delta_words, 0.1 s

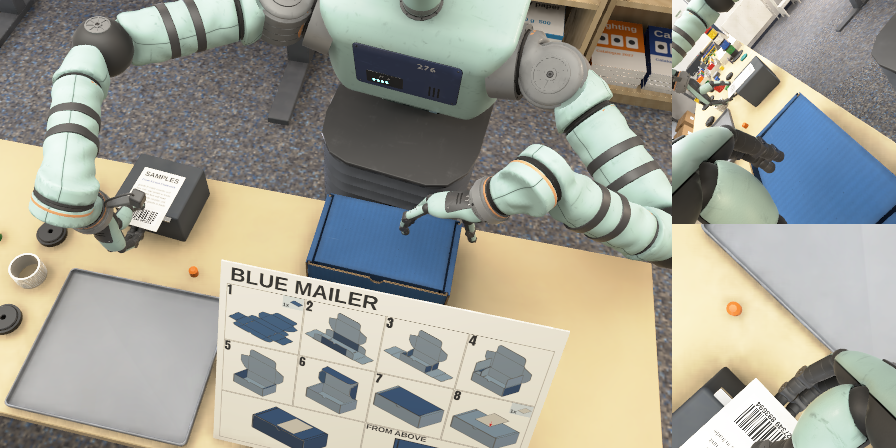R -306 857 561, 24 56 79, -17 83 -54, 27, tips 13 19 105, 18 59 105, 4 59 106. L 171 808 511, 0 100 0, 97 0 -23, 81, tips 13 10 103, 18 -89 104, 3 -90 106. Base. Camera 1717, 1 84 54, 100 -2 0

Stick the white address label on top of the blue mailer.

R left 1 down 3 near 2 close 11t500506500i500495500m500494500 Lt500500500i500500500m500500500 B500500500
